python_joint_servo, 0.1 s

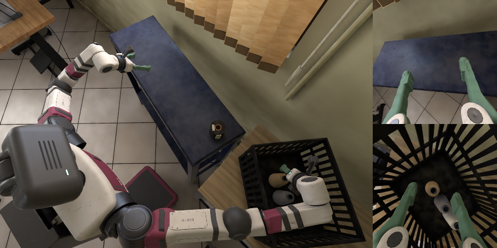R joints 64 57 25 -136 86 -34, 595 -492 1123, 38 3 -92, 5 -100 -1, 75. L joints 22 63 104 -128 70 21, 536 355 1118, 76 1 -64, 2 -100 0, 100. Torso joints 839. Camera 240 -269 1915, 26 27 -93, 70 -71 -1
right.servo_j([1.109, 0.992, 0.441, -2.366, 1.493, -0.602])
right.gripper.move(0.075)
left.servo_j([0.390, 1.099, 1.823, -2.229, 1.224, 0.370])
left.gripper.move(0.100)
torso.move(0.839)

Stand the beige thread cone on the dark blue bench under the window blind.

right.servo_j([1.105, 0.969, 0.393, -2.385, 1.432, -0.601])
left.servo_j([0.389, 1.100, 1.824, -2.229, 1.225, 0.371])
